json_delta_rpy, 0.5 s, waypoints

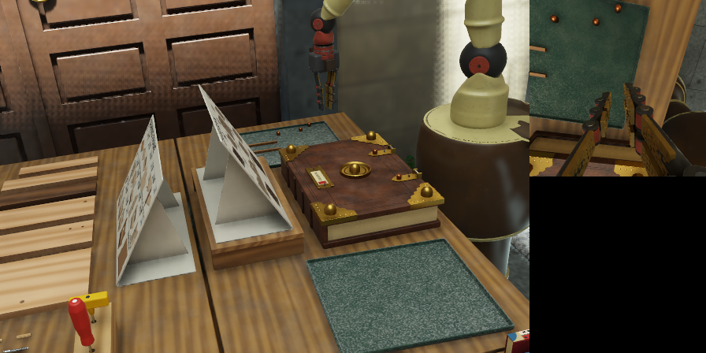R 333 -396 1002, 0 0 -100, -100 3 0, 19. Base. Camera 1263 1250 1720, -34 -82 -46, -91 42 -7

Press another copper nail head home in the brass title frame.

{"arm": {"position": {"x": -3.1, "y": -53.9, "z": -12.2}, "rotation": {"roll": 0.0, "pitch": -0.2, "yaw": -33.6}}, "base": {"forward": -0.1, "left": 0.0, "turn_left": 0.0}}
